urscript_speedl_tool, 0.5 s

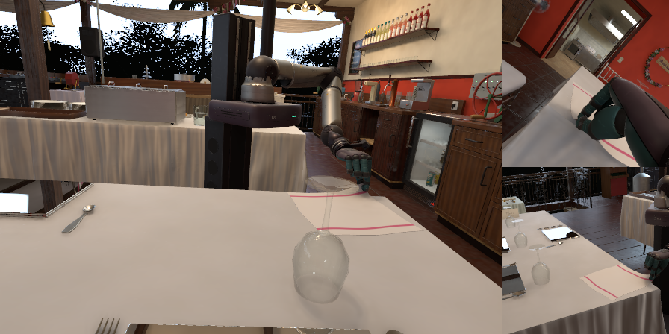R 342 261 778, 10 83 -55, 16 -56 -81, 0, tips 15 40 125, 17 51 125, 6 44 71, -10 40 63, -21 39 56. Camera 285, 2 27 96, 100 -6 0

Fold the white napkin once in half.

speedl(in_tool([-0.030, 0.052, -0.003, 0.73, 0.04, -0.12]), a=5)
rq_move(255)
set_thumb([0.000, 0.000, 0.000])
set_index([0.000, 0.000, 0.000])
set_middle([0.000, 0.000, -0.007])
set_ring([0.000, 0.002, -0.003])
set_little([-0.001, 0.002, -0.003])
